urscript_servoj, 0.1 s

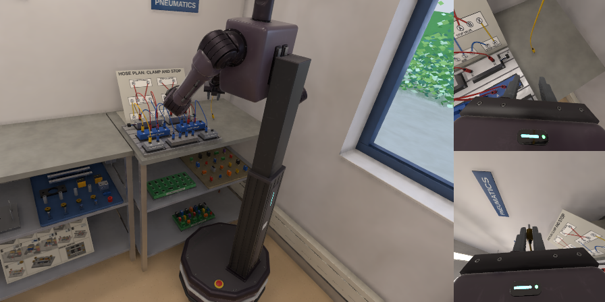R joints -27 23 40 116 -35 16 -62, 493 -406 1232, 96 27 11, 15 -12 -98, 13. L joints 34 1 -67 98 -57 -64 79, 366 -210 1056, 33 -46 -82, -81 -59 0, 40. Torso joints 913. Base. Camera -481 1031 1612, 43 -75 -51, -82 -56 14
servoj([-0.4681, 0.4029, 0.6945, 2.0236, -0.6046, 0.2827, -1.0782]) # right
rq_move(226) # right
servoj([0.5997, 0.0208, -1.1610, 1.7187, -0.9922, -1.1217, 1.3850]) # left
rq_move(161) # left
set_torso([0.913])
set_base([0.000, 0.000, 0.0000])

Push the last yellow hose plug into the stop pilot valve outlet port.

servoj([-0.4867, 0.3768, 0.7165, 2.0613, -0.6115, 0.2951, -1.0416]) # right
rq_move(254) # right
set_base([0.000, 0.000, 0.0001])
